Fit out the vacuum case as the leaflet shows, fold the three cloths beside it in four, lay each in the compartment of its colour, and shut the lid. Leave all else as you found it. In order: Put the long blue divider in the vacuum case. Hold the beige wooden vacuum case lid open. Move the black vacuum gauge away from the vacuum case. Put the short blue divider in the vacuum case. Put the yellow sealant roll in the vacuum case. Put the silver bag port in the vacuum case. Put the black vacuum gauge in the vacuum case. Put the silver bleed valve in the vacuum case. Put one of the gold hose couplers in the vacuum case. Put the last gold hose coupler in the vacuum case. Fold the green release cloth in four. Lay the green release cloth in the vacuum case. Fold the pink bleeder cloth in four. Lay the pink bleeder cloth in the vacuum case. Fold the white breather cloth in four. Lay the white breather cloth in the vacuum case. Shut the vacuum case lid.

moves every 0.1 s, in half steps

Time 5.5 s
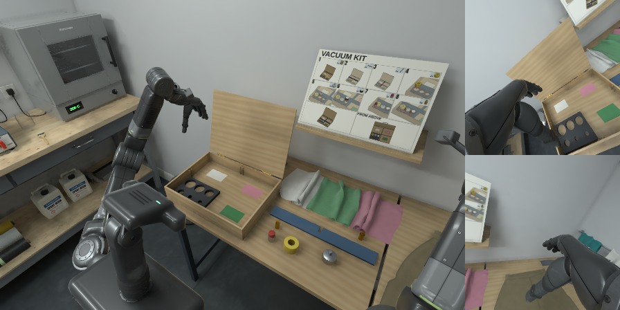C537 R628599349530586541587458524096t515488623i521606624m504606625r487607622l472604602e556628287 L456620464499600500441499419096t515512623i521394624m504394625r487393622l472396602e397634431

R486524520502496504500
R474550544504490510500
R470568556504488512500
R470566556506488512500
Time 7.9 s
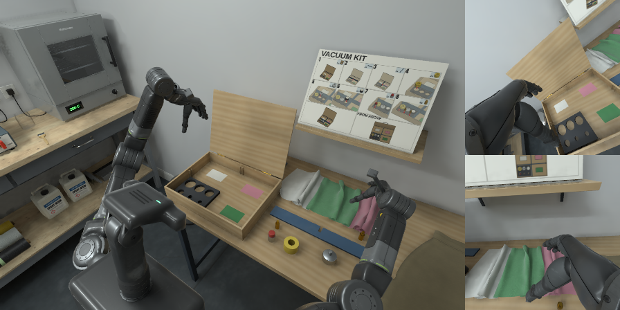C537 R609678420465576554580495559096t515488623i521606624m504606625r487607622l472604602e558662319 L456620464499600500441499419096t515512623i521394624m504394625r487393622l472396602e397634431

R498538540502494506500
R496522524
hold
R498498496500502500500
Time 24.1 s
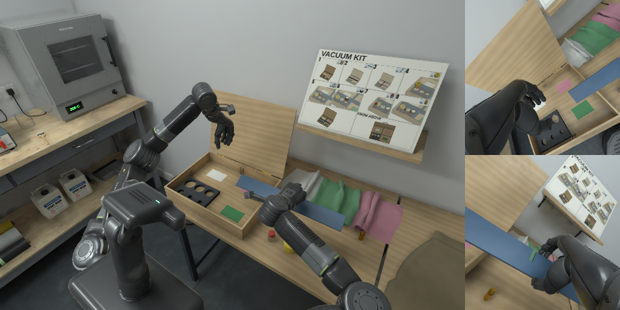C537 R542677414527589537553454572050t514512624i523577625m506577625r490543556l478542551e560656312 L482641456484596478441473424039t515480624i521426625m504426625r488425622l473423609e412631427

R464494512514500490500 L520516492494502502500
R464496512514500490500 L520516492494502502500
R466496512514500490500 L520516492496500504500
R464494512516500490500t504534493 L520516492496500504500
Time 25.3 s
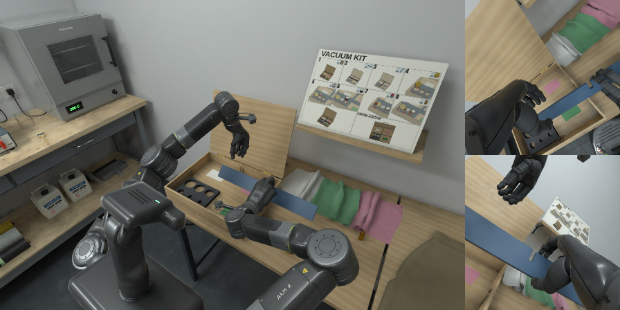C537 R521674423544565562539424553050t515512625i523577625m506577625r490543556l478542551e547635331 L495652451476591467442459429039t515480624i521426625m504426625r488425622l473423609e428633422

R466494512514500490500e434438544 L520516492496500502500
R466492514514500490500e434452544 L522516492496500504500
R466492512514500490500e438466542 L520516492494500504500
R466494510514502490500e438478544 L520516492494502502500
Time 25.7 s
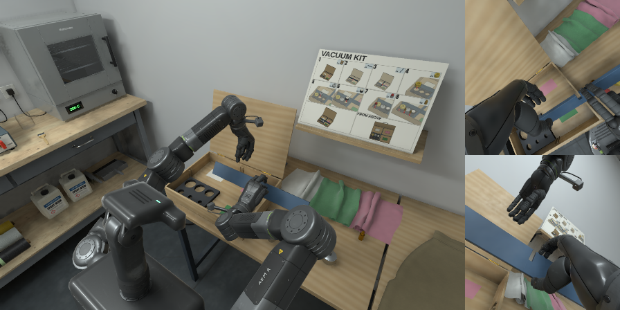C537 R514673427549555568533416544050t515512625i523577625m506577625r490543556l478542551e534624340 L500656450473589464443455431039t515480624i521426625m504426625r488425622l473423609e434634418

R464496510516502490500e438484544 L520516492496502502500
R466496512514500490500e446492538 L520514492496500504500
R478496508e466500524 L512508494
R492496500504500498500e488498508
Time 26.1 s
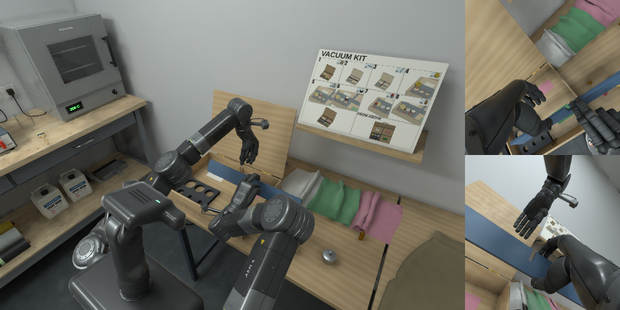C537 R509673429552547571528412538050t515512625i523577625m506577625r490543556l478542551e523622347 L503658449472588462444452433039t515480624i521426625m504426625r488425622l473423609e442633412

Re498500502
R498496496500500500500 L496498496
hold
R500498498
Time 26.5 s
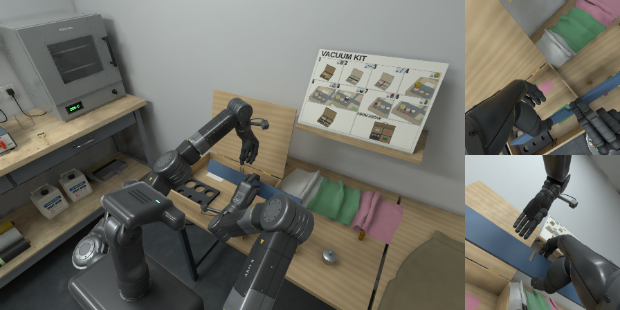C537 R509672429552547572528412537050t515512625i523577625m506577625r490543556l478542551e523621347 L503658449472588462444453432039t515480624i521426625m504426625r488425622l473423609e442633412

hold
hold
hold
R500498498 L496496494
L494496492
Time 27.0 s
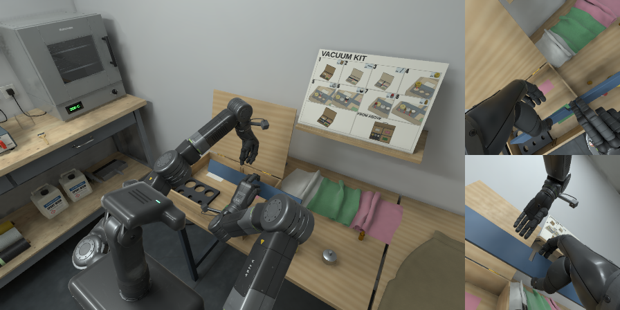C537 R509673429552547572528412537050t515512625i523577625m506577625r490543556l478542551e523621347 L503658449472588462443453432039t515480624i521426625m504426625r488425622l473423609e441633413

L496498494
hold
hold
hold
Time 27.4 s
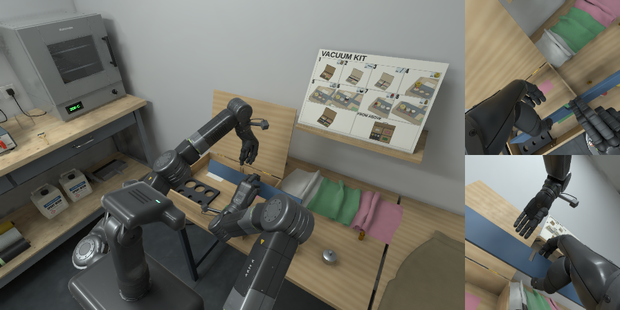C537 R509673429552547572528412537050t515512625i523577625m506577625r490543556l478542551e523621347 L503658449472588462443453433039t515480624i521426625m504426625r488425622l473423609e441634413

L494510490t500497500i500504500m500504500r500504500l500504500
L490524484t500495500i500502500m500501500
L488532482t501482496i500509498m500505499l500504500
L490530482t500499500i500501500m500502500
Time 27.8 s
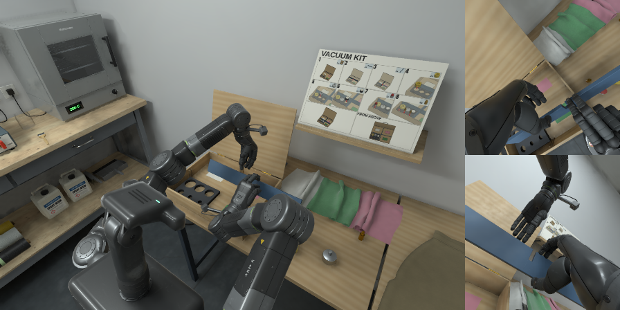C537 R509673429552547572528412537050t515512625i523577625m506577625r490543556l478542551e523621347 L502663446472588462443453432024t516470623i521432624m504429625r488429622l473427609e435638420

L490530480500498500500t500491498i500506499m500504499
L492528482t499508502i500497501m500500501
L492530482e480514518
L492528484e478504514
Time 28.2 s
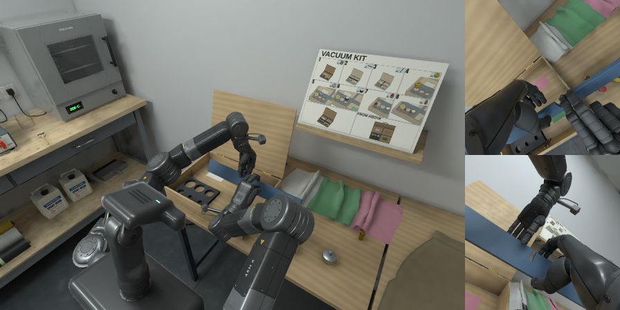C537 R509673429552547572528412537050t515512625i523577625m506577625r490543556l478542551e523622347 L500670443472588462444453432030t515475624i521431625m504430625r488429622l473428609e429643425

L494518488
hold
hold
hold
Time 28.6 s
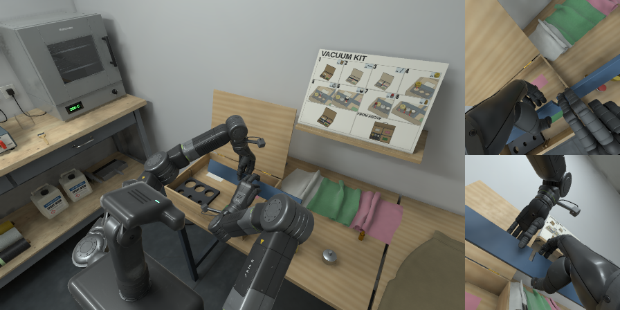C537 R509673429552547572528412537050t515512625i523577625m506577625r490543556l478542551e523621347 L500672442472588462444453432031t515476624i521430625m504430626r488429622l473428609e427644426

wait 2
L498496498
L500496498
hold
L500498498
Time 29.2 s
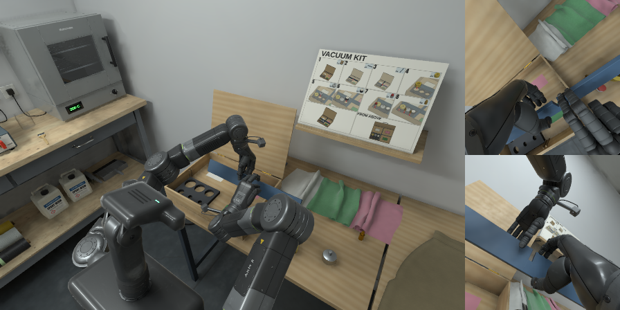C537 R509673429552547572528412537050t515512625i523577625m506577625r490543556l478542551e523621347 L500672442472588462444453432031t515476624i521430625m504430626r488429622l473428609e427643426

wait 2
Lt500495500i500504500m500506500r500505500l500505500
hold
Li500504500r500505500l500505500
Lt500496500i500504500m500506499r500505500l500505500
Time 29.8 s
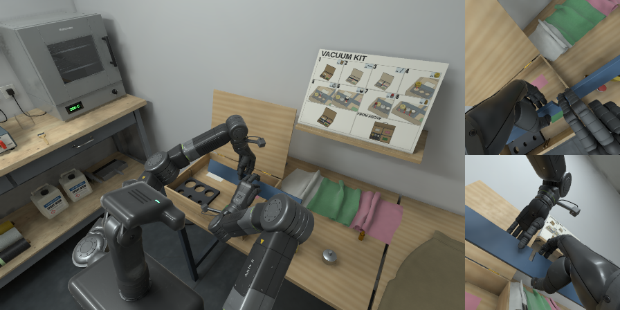C537 R509673429552547572528412537050t515512625i523577625m506577625r490543556l478542551e523621347 L500672442472588462444453432022t515471624i521434625m504435626r488434622l472433609e427643426

Lt500497500i500504500m500506499r500505500l500505500
Lt500497500i500504500m500505500r500505500l500505500
Lt500497500i500505500m500504500r500505500l500505500
Lt500496500i500505500m500504500r500505500l500505500
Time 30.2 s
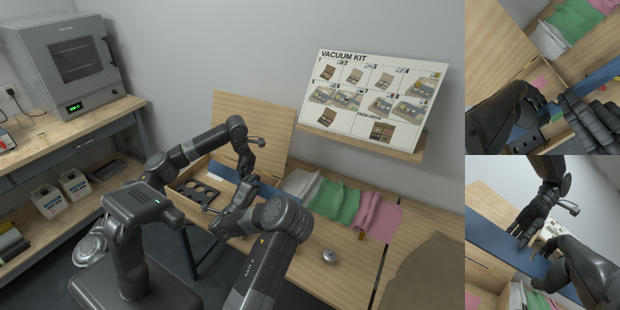C537 R509673429552547572528412537050t515512625i523577625m506577625r490543556l478542551e523621347 L500672442472588462444453432012t515468624i521439625m504442625r488441622l472439609e427643426

Lt500496500i500505500m500505500r500505500l500505500
Lt500496500i500505500m500505500r500505500l500505500
Lt499500500i500505500m500499500r500505500l500505500
Li500505500m500499500r500505500
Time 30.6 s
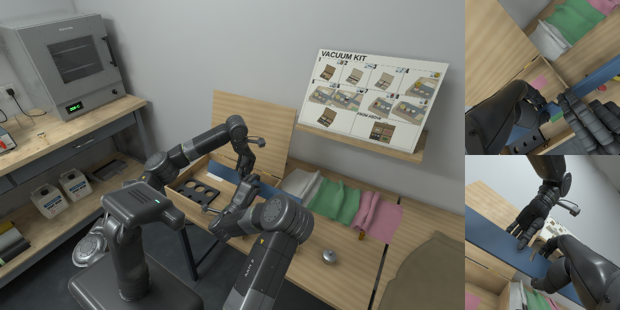C537 R509673429552547572528412537050t514512625i523577625m506577625r490543556l478542551e523621347 L500672442472588462444453432007t515467625i521445626m504444625r487446622l472445609e427643426

Lt500498500i500504500m500501500r500501500l500503500
Lt502481494i500507497m500506498r500503499l500503500
Lt504466485i499514493m500510496r501504498
Lt506457476i499521489m501512494r501506497
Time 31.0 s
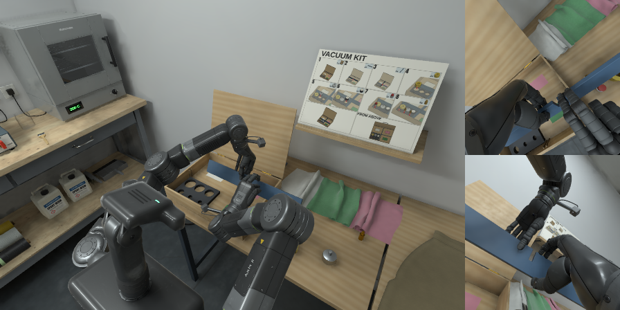C537 R509673429552547572528412537050t514512625i523577625m506577625r490543556l478542551e523621347 L500672442472588462444453432004t515465624i521446625m504446625r487447622l472448610e427643426

Lm501511494r501507497l502503499
Rt503526495i498489498m500487496 Li499522489m501512494r501506497
Rt501509499i499496499m500495499
Rt500499500i500501500m500501500
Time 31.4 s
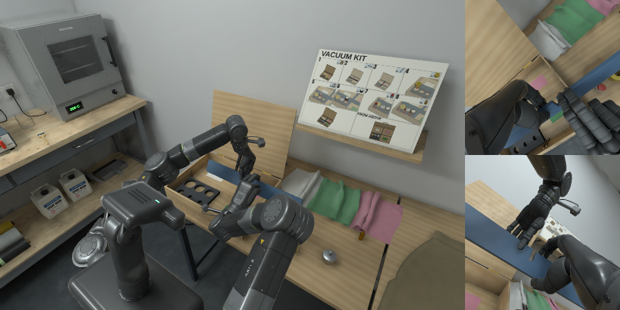C537 R509673429552547572528412537051t515511624i523577625m506577625r490543556l478542551e523621347 L500672442472588462444453432003t516464624i521446625m504447625r488448622l472449609e427643426

Rt500499500i501501500 Ll501502499
Rt500499500i501502500m500502500
Rt500497500i500505500m500505500r500499502l500499501 Li498524487r500503499
Rt500493500i500510500m500510500r500498503l500498504 Lt502461478i498526486r500501500
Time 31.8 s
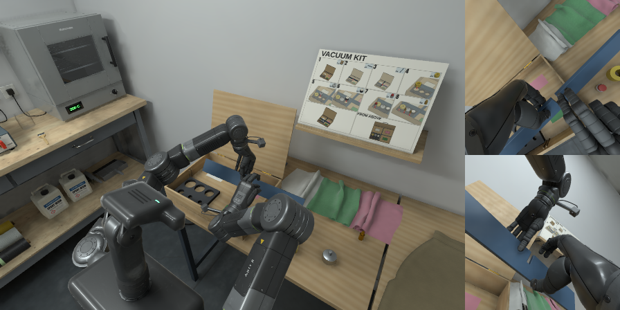C537 R509673429552547572528412537057t515509624i524581625m506581625r490543557l478542551e523621347 L500672442472588462444453432002t518462624i521444626m504447625r488450621l473451608e427644426

Rt500490500i500514500m500514500r500498507l501497504
Rr500500505l501498505
Rr500499503l501500503
Ri500501500r500500502l500500503
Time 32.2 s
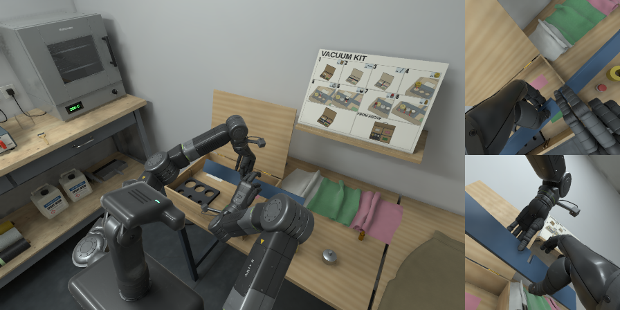C537 R509673429552547572528412537078t514500624i524593625m506593625r490541562l478539556e523621347 L500672442472588462444453432002t518462624i521444626m504447625r488450621l473451608e427643426

Rr500500502l500500503
Rr500500502l500500502 Lt501462478r500503499
Rr500500502l501500502
hold
Rr500499501
R500498496r500499501
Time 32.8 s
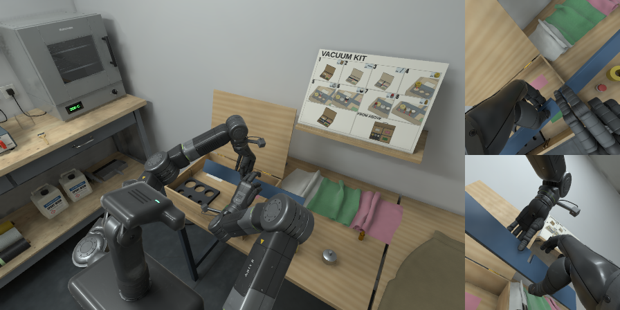C537 R509673429552547572528412537078t514500624i524593625m506593625r490541566l479539560e523621347 L500672442472588462444453432002t518463624i521444626m504447625r487450621l473451608e427643426

R494494488
R488488480 Lt500462479
R484482476
R482480474
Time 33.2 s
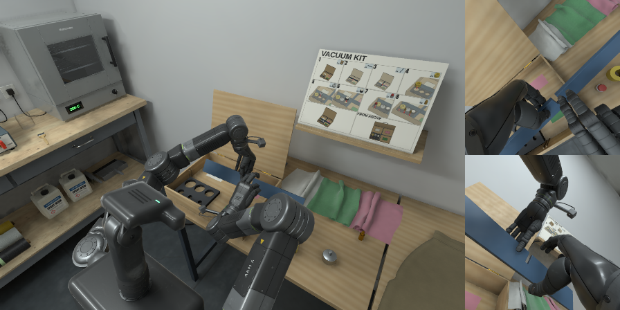C537 R507671426552547572528412537078t514500624i524593625m506593625r490540566l479539560e523620346 L500672442472588462444453432002t517463624i521444626m504447625r487450621l473451608e427643426

R488486482
R496494492
hold
hold
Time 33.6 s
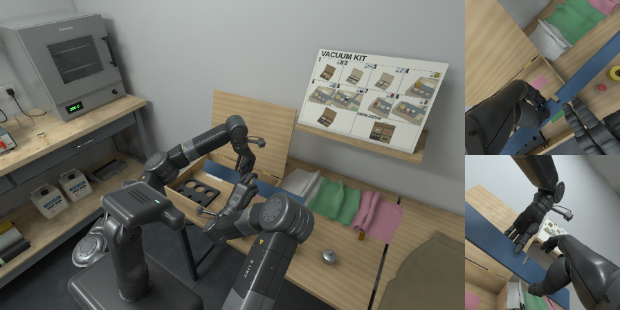C537 R506670424552547572528412537078t514500624i524593625m506593625r490540566l479539560e522619346 L500672442472588462444453432002t517463624i521444626m504447625r487450621l473451608e427643426

Lt499462479i498527486
R510492488498498502500
R530484474492494508500
R548478462486492512500
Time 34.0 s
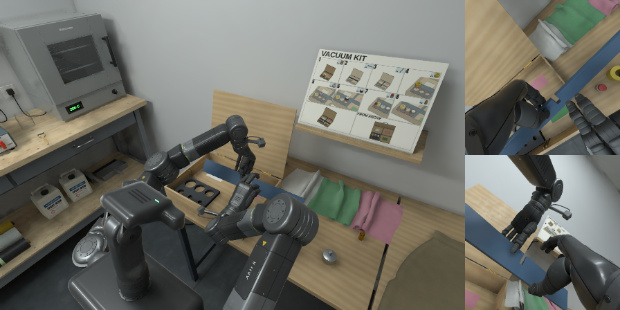C537 R508668422550550571529413540078t514500624i524593625m506593625r490540566l479539560e526616341 L500672442472588462444453432002t517463624i521444626m504447625r487450621l473451608e427643426

R554478458486492512500
R552478458486492512500 L494498502502498500500
R550478458486492512500 L482504514506498496500
R548482464486492514500e554498402 L474510522508498494500
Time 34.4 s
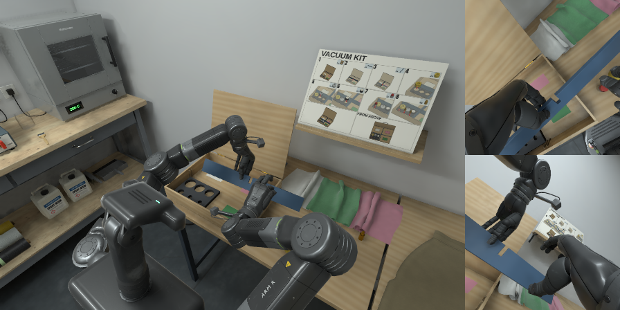C537 R519665413540561568534421551078t514500624i524593625m506593625r490540566l479539560e537611322 L499672444473589463444454431002t517463624i520444626m504447625r487450621l473451608e425644427

R544490474486490514500e558522412 L470510524510500494500t498462479
R544496482486490514500e558538422 L470510524510500494500
R544498484488492514500e552542430 L472508524510500492500
R544500484488492514500e544544434 L472510524508498492500
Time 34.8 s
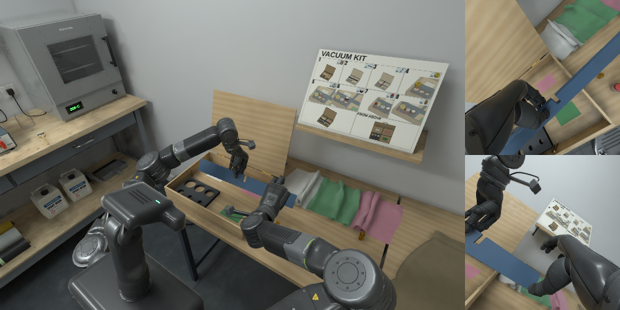C537 R528664409529571564538430560078t514500624i524593625m506593625r490540566l479539560e548617305 L493675449477593470443462427002t516463624i520444626m504447625r487450621l473451608e416647431

R544496484488492514500e538544436 L470510526508498494500
R544496484488492514500e530540440 L470510524508500494500
R542496484488492514500e524538448 L472508524510500494500
R542498484488492514500e522536448 L470510524510498494500
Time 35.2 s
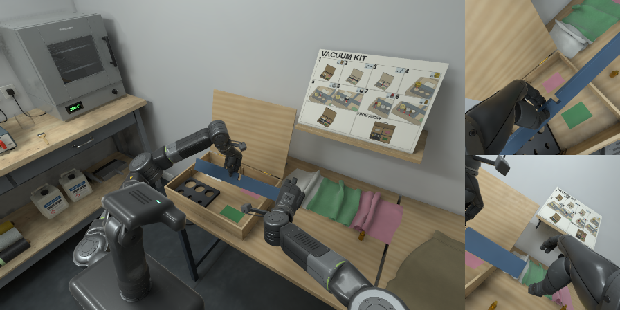C537 R537665406518579558541440568078t514500624i524593625m506593625r490540566l479539560e555626292 L487678455482595476442469425002t516463624i520444626m504447625r487450621l473451608e408650434

R542498484488490512500e516532456 L470510524510498494500
R544498484488490512500e510524460 L470512524508500494500
R544498484488492514500e502508466 L472510524508500492500
R534498488490494512500 L470510524508498492500t497462479i498527485
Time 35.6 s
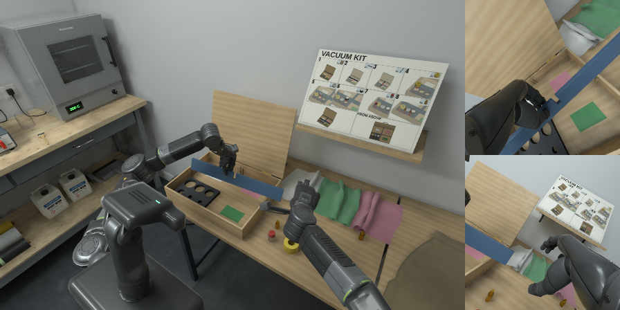C537 R546665402506585552542451576078t514500624i524593625m506593625r490540566l479539560e557630283 L482681461486597482441477423002t516463624i520444626m504447625r487450621l473451608e400652436

R516496494 L470508524510498492500
L470510524510500494500
R498498498 L470510524510500494500
L472510524508498494500
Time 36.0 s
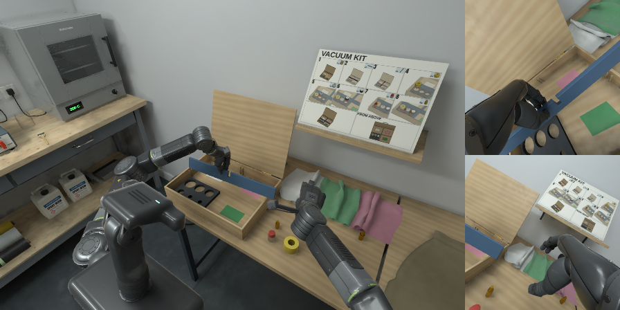C537 R548665402503586550542453578078t514500624i524593625m506593625r490540566l479539560e557630281 L476684466491599489441486421002t515463624i522445625m504447625r487449622l473450608e392655436

L472510524508498494500
L472510524510500492500e460508498
L470510524510500492500
L470510524508498494500
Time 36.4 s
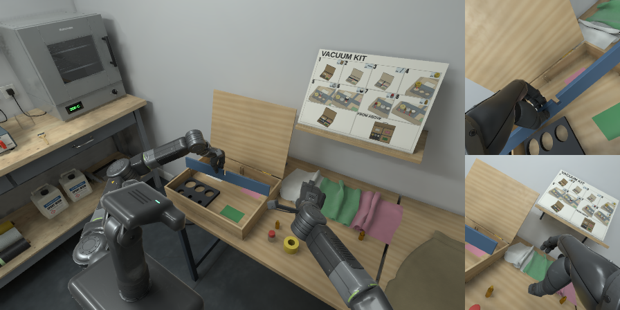C537 R548665402503586550542453578078t514500624i524593625m506593625r490540566l479539560e557630281 L471686472496600495441494420002t515464624i522445625m504447625r487449622l473450608e384657436

L472512524508498494500
L478508518508500494500
L488502508
L496498500
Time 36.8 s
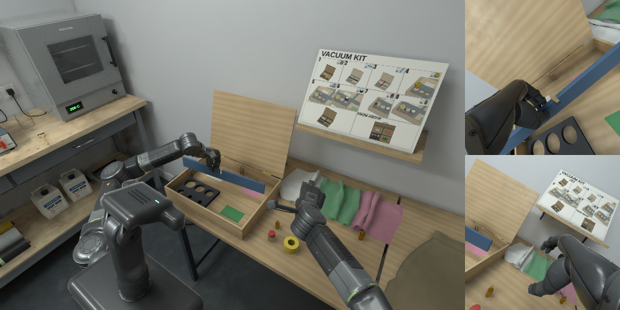C537 R548665402503586550542453578078t514500624i524593625m506593625r490540566l479539560e557630281 L467689476499600500441500419002t515464624i522445625m504447625r487449622l473450609e378660435

hold
hold
L500502498500502500500i497526486r501505498l502501500
L502508498500506498500
L502512500502510496500
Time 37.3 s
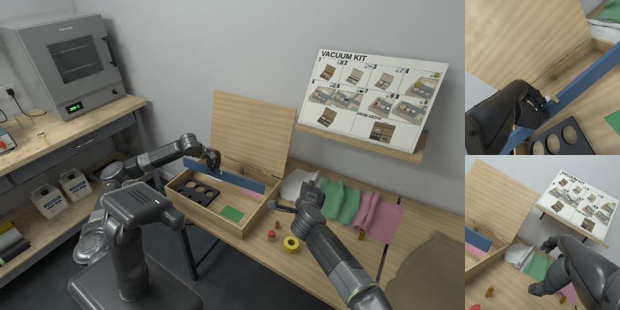C537 R548665402503586550542453578078t514500624i524593625m506593625r490540566l479539560e557630281 L467689476499600500440500420002t515464624i522445625m504447625r487449622l473450609e378660435

L502510500502510496500
L500510498502508496500
L502510498500508496500
L502510500502510496500
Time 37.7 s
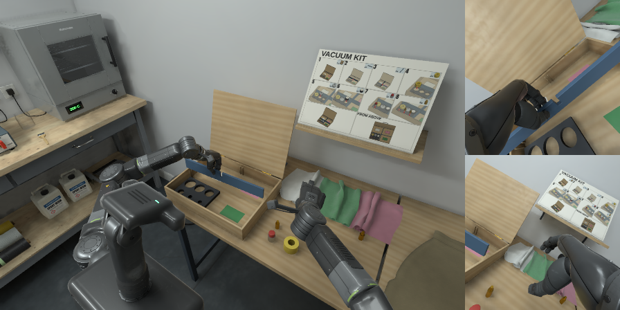C537 R548665402503586550542453578078t514500624i524593625m506593625r490540566l479539560e557630281 L468693476502600501434502425002t515464624i521445625m504447625r487449622l474450609e376663435

L502510500502510496500
Ll499501499
hold
hold
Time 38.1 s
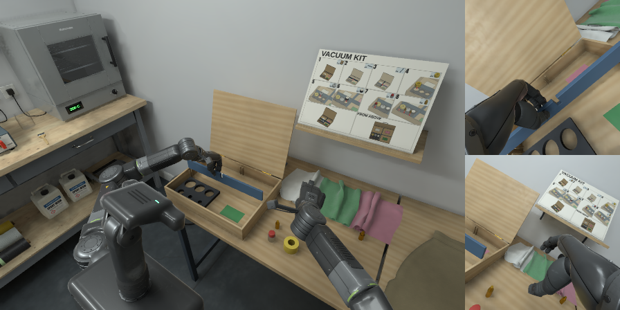C537 R548665402503586550542453578078t514500624i524593625m506593625r490540566l479539560e557630281 L468695477504600502431504428002t515464624i521445625m504447625r487449622l474451608e375664435

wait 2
L500498498
L500500498
L500500498498502498500
L498500498
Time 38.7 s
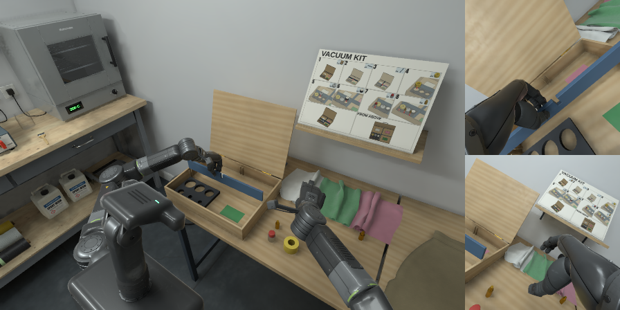C537 R548665402503586550542453578078t514500624i524593625m506593625r490540566l479539560e557630281 L468695477504600501431504428002t515464624i521445625m504447625r487449622l473451608e375664435

L498500500
hold
L500502498t498462479l502501500
L500504498
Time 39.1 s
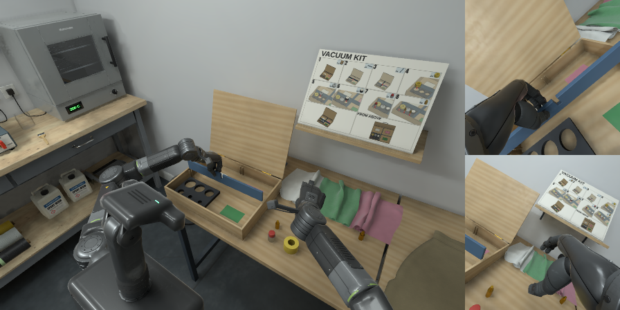C537 R548665402503586550542453578078t514500624i524593625m506593625r490540566l479539560e557630281 L468696477505600501430504428002t515464624i521445625m504447625r487449622l474450608e375664435

L498504498
L498502498
L498502498
L500504498
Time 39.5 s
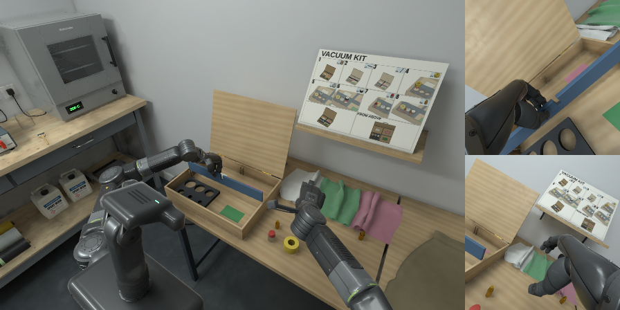C537 R548665402503586550542453578078t514500624i524593625m506593625r490540566l479539560e557630281 L468697477505600501430504428002t515464624i521445625m504447625r487449622l474450609e375665435

L500504498
L500502498
L498502498
L498504498l500501499
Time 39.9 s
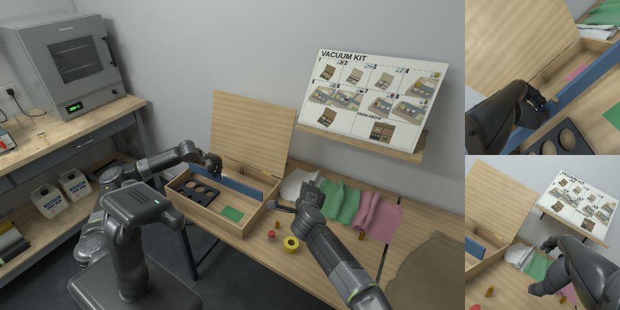C537 R548665401503586550542453578078t514500624i524593625m506593625r490540566l479539560e557630281 L468698477505600501430504428002t515464624i521445625m504447625r487449622l474450609e375665435

L500498498
hold
hold
L498498498
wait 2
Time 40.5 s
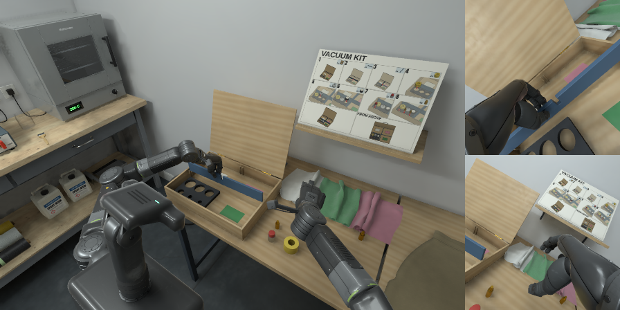C537 R548665402503586550542453578078t514500624i524593625m506593625r490540566l479539560e557630282 L468698477505600501430504428002t515464624i521445625m504447625r487449622l474451608e375665435

hold
L498496500
L496496500
L496496500
hold
L498494500
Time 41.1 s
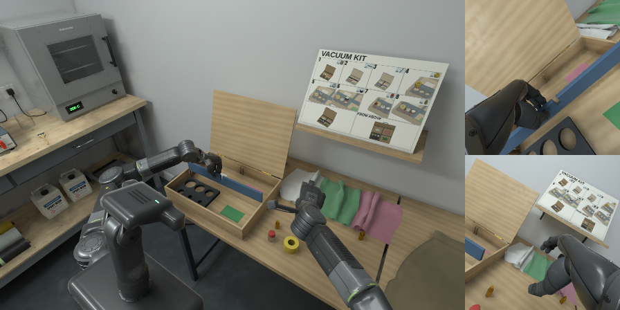C537 R548665402503586550542453578078t514500624i524593625m506593625r490540566l479539560e557630281 L468698477505600501430504428002t515464624i521445625m504447625r487449622l474451608e374665435

hold
hold
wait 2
L500498496
L500500496t497462480r502506498l499500500
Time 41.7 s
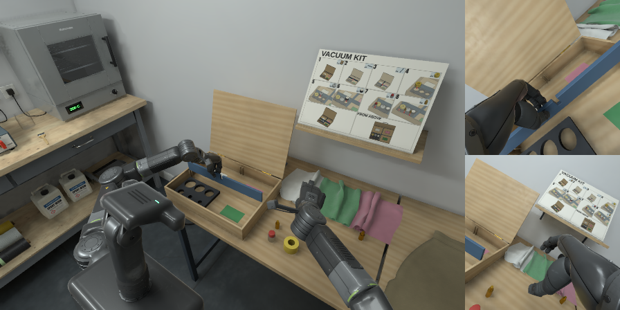C537 R548665402503586550542453578078t514500624i524593625m506593625r490540566l479539560e557630281 L468698477505600501431504428002t515464624i521445625m504447625r487449622l474451608e374665435

L500502496502502502500
hold
L500502496
L500504498
